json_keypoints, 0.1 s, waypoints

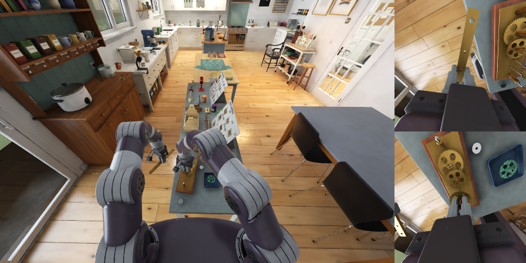R 448 70 129, 0 0 -100, -31 -95 0, 11. L 518 233 123, 0 0 -100, -55 -83 0, 18. Base. Camera 26 2 868, 72 0 -70, 0 -100 0
{"right": {"points": [448.2, 69.6, 248.9, 452.3, 84.5, 128.9, 442.8, 55.1, 128.9]}, "left": {"points": [518.2, 232.6, 243.5, 507.3, 217.0, 123.5, 528.2, 248.5, 123.4]}, "base": [0.0, 0.0, 0.000]}

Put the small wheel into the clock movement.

{"right": {"points": [448.0, 69.6, 244.0, 451.5, 82.2, 124.0, 443.7, 57.3, 124.0]}, "left": {"points": [518.2, 231.6, 244.4, 510.3, 220.5, 124.4, 525.1, 243.0, 124.4]}, "base": [0.2, -0.4, 0.001]}
